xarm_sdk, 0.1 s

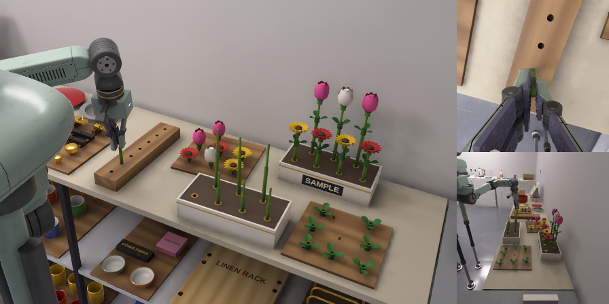R 660 60 111, 13 3 -99, 20 -98 0, 4. Base. Camera -257 -557 799, 79 27 -55, 35 -94 4
arm.set_servo_cartesian([660.0, 59.8, 111.1, -180.0, -7.8, 11.4])
arm.set_gripper_position(27)
base.move(0.0, 0.0, 0.0)

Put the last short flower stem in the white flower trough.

arm.set_servo_cartesian([660.0, 59.8, 115.1, -179.9, -7.8, 11.4])
arm.set_gripper_position(0)
